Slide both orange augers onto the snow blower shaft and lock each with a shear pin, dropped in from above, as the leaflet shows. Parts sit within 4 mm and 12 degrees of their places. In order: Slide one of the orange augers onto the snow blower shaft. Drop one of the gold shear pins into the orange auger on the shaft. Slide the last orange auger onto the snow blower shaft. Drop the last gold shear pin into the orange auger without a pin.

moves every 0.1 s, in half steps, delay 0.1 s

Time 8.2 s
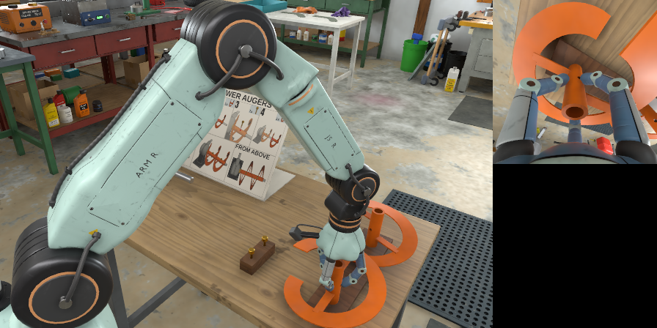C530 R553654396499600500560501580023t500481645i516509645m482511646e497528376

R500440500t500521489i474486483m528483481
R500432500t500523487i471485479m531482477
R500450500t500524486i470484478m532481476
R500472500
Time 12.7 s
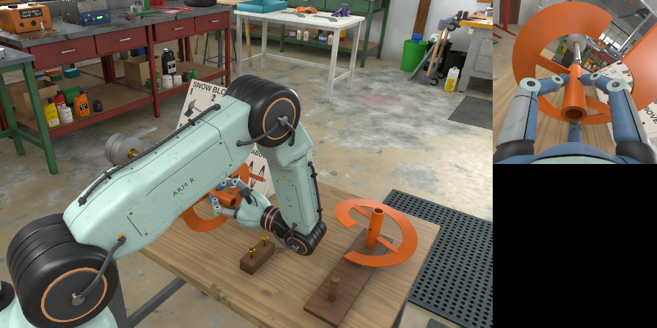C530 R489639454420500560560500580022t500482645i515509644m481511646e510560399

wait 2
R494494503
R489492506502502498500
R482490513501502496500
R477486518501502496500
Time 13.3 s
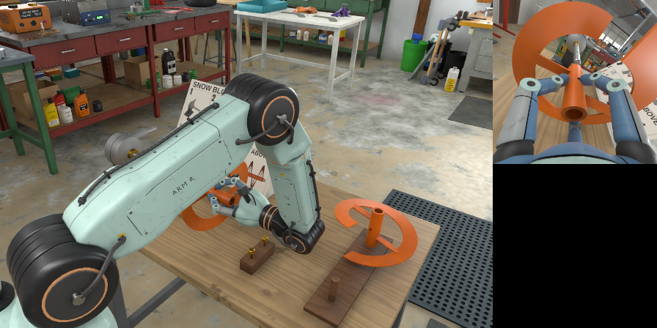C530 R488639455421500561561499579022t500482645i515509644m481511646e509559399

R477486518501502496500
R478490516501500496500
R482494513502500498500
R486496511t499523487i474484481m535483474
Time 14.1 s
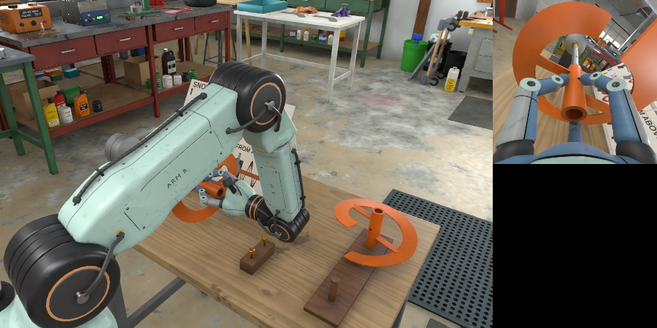C530 R481637461421503562562496579022t500482645i515509644m481511646e504555402

R500496500t499522488
Rt499523487
Rt499523487
Rt499522488
R496498503t499522487i474485482
R489498506t499522487
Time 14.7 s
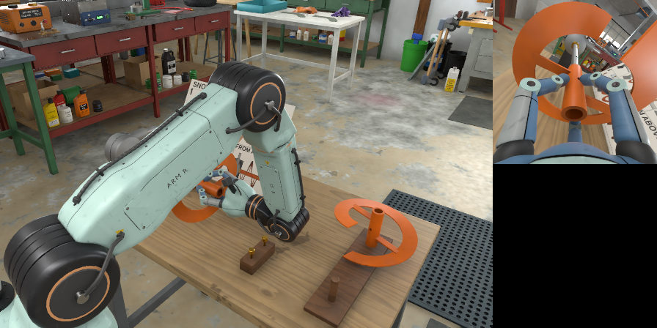C530 R481637461421503562562496579022t500482645i515509644m481511646e504555402

R478498514t499522487
R467496522t499522488
R460500527498506502500t499512495i486491493m519490490
R456500530498514502500t500499500i500499500m501500500
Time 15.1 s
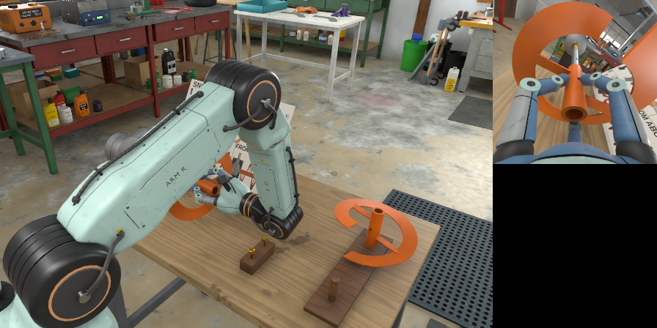C530 R476637465422502562562497578022t500482645i515509644m481511646e500555405

R454498526500524502500t500498500i502501500m499501500
R455498524500532502500t500496500i504502500m498502500
R457502522500536502500t500493500i508504500m497502499
R457502522500536500500t500492501i508504501m497502499
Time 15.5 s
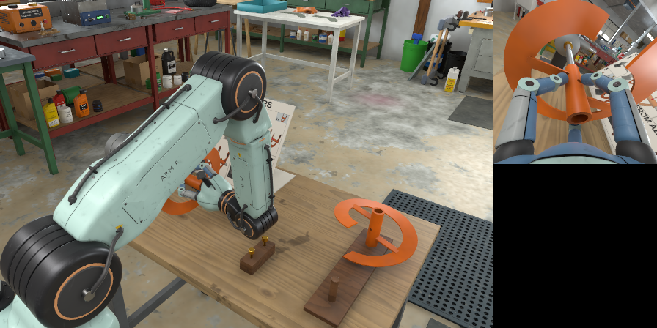C530 R467637471435501576576498565030t500479645i517511645m477514647e494551409

R457504522500536500500t500492502m497501499
R455504522500538502500t500492502i504502501m499501500
R453504524500536502500t500493502i502501501
R452504527500534502500t500493502
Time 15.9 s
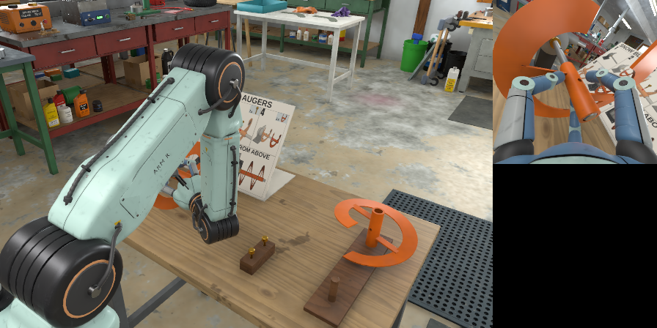C530 R460637476455500589589499545041t500473645i524514646m474515646e486550414

R451502531500528500500t500494502m500499500
R445502536500518500500t500494502
R442502540500510500500t500496502
R446502540
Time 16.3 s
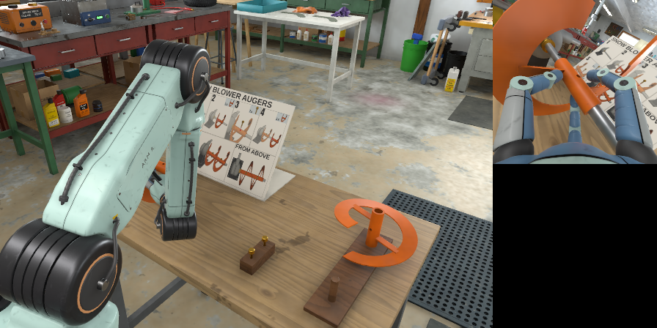C530 R448638484474500597597499526044t500469647i525515646m474515646e468551423

R455500534
R470500524
R482500513t500498500
hold
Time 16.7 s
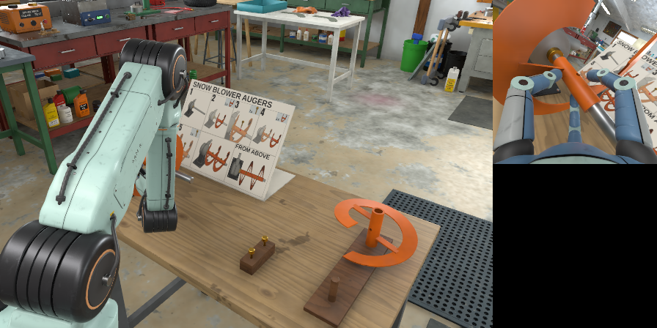C530 R440638490475500597597499525045t500468647i525515646m474515646e461551425

Rt500499500
R498500500
hold
Rt500499500
hold
Rt500500501
hold
R498500502
R497500505
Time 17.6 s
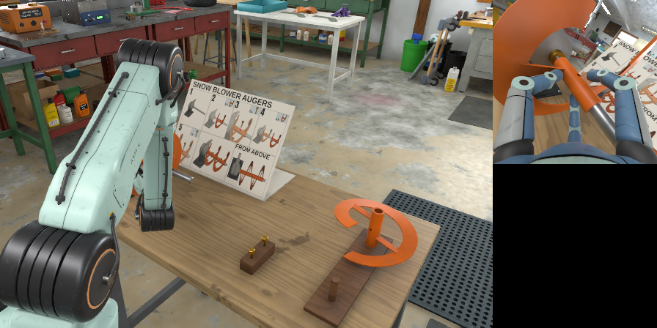C530 R440638490475500597597499525043t500470647i525515646m474515646e461551425

R493500507502500500500t500499500
R488500510
R486500511t500498500
R489500508
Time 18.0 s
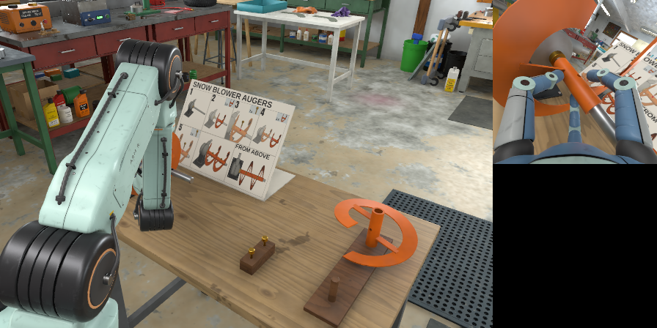C530 R438638491475499597597499525042t500472647i525515646m474515646e459552426

R495500505t500497500
hold
hold
Rt500497501
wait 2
R500502490t500494501i502501500m498501500
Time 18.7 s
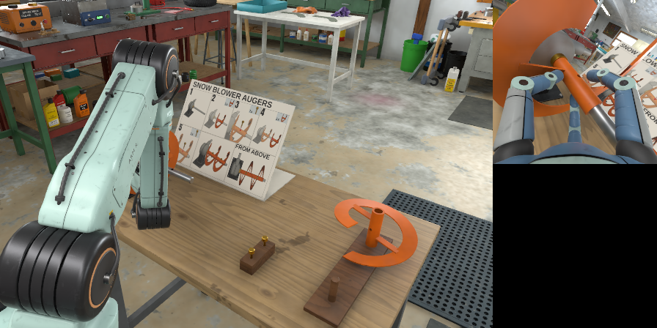C530 R437637493475499597597499525043t500471646i525515646m474515646e458552426

R504500477t500493501
R511500458t500496500i502501500
R516498442500500498500t500505500i496498500m504498500
R522494439497496494500i496498500m504498500
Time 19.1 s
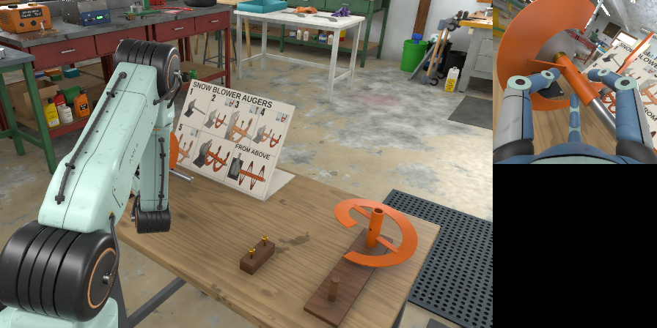C530 R438638486475499597597499525049t500465647i527516646m472515646e461551425

R525488443494492491500t500506500i496498500m504498500
R529478454489488486500t500502499i500499500m501500500
R532470462484484478500t500508497i491494497m509495497
R533466466481480475500t500503500i499499500m502499500
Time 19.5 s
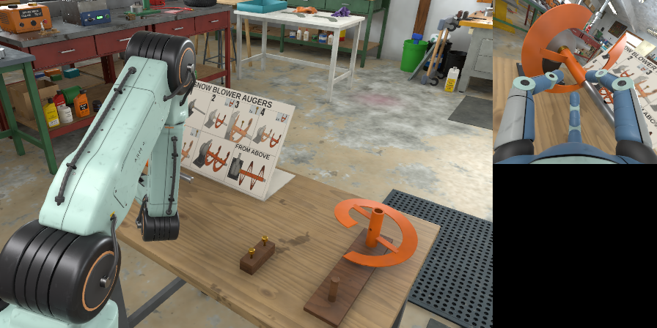C530 R443635475471506595595493530039t500472647i523514646m476514646e468545419

R533466468479480475500t500507498i491495497m508495497
R536470471479480475500t500498501i502501501m498501501
R538474471479480473500t500498501i503502501
R540482473479480473500
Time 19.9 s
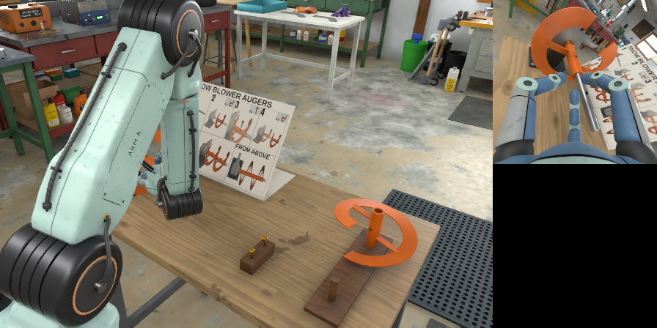C530 R451628467459528587586481547028t500477645i518510645m481511645e471523395

R541490477477482475500m498501501
R545498480477482475500m499501501
R548506482479480473500
R550510481479480473500
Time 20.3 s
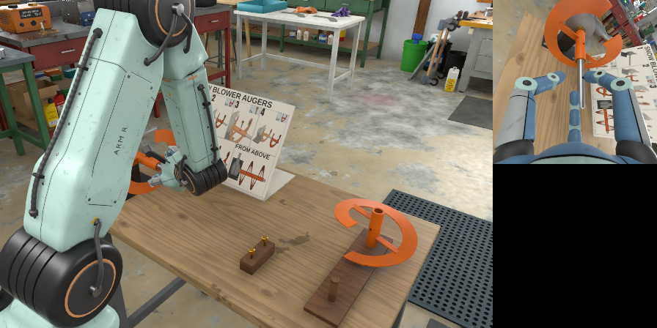C530 R458627462455547576576475560034t500475646i522512646m479512646e470517386

R548510482479482475500
R549512479479482473500
R548512482479480473500
R546510482479480475500
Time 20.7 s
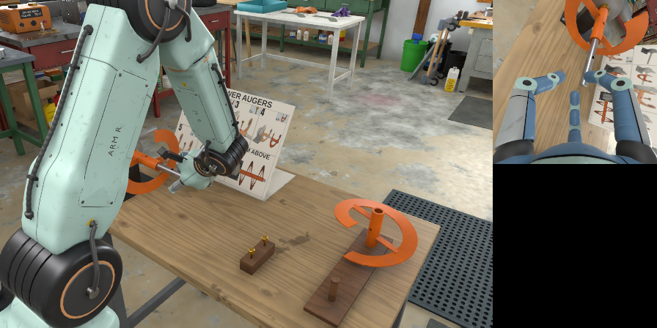C530 R469630457457566561561472574034t500475647i522513646m478513647e470515381

R548512482479482473500
R546512482479482473500
R546512482479480475500
R548512482479480475500
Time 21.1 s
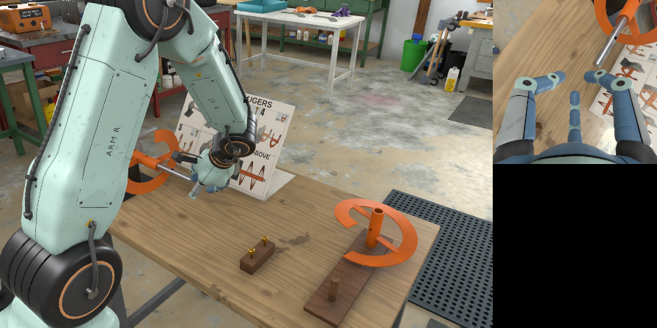C530 R479633452463582544544474586034t500475647i522513646m478513647e470515380

R548514482479482473500
R545514480479482473500
R543512480477480474500
R543512480477480474500
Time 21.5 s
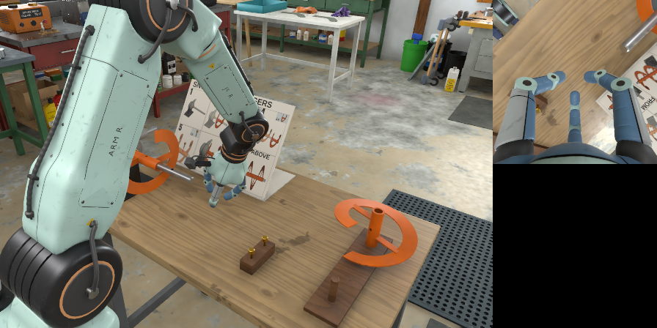C530 R491636447476594524525482595034t500475647i522513646m478513647e470516382

R543514480479482475500
R547516480482482477500
R551518477482484479500
R556520474485488482500
